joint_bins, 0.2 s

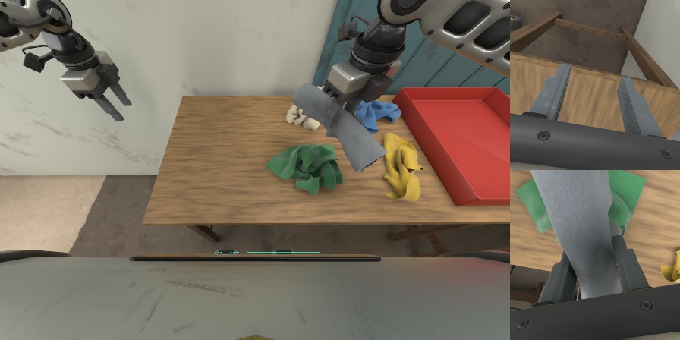R joints 82 49 -74 114 90 -102 38, 399 -186 991, 0 0 -100, 44 -90 0, 36. L joints 94 59 -98 83 -88 86 -66, 490 371 941, 0 0 -100, 100 1 0, 50. Torso joints 409. Base. Head 0 60. Camera 107 0 1265, 50 0 -87, 0 -100 0

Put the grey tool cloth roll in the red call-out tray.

126 146 131 130 129 127 138 74 128 128 128 128 128 128 128 116 128 128 128 128 128 128
